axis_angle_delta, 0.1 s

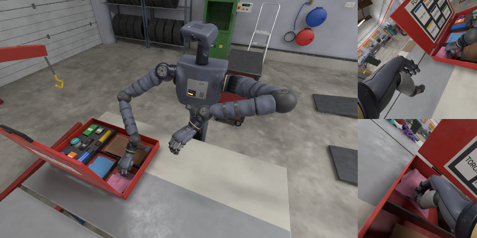R 558 -297 19, 23 -2 -97, 97 -6 23, 0, tips 16 49 120, 21 57 125, 4 56 124, -12 53 122, -27 55 109. L 479 5 318, 14 -11 -98, -77 62 -18, 39, tips 15 -20 124, 21 -74 125, 4 -74 126, -13 -74 122, -27 -77 109. Base. Camera 972 177 982, -70 -24 -67, -33 95 1

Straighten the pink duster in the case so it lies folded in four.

right position: -0.2 0.0 -0.2; rotation: 0.09 0.91 -0.41 1.2; thumb: 0.1 0.4 -0.1; index: -0.1 -0.7 -0.2; middle: 0.0 -0.4 -0.1; ring: 0.0 0.0 0.0; little: 0.0 0.0 0.0
left position: 0.1 -0.1 0.0; rotation: 0.67 0.74 0.02 0.1; gripper: 3.9; thumb: 0.0 0.0 0.0; index: 0.0 0.0 0.0; middle: 0.0 0.0 0.0; ring: 0.0 0.0 0.0; little: 0.0 0.0 0.0
base: 0.0 0.0 0.0
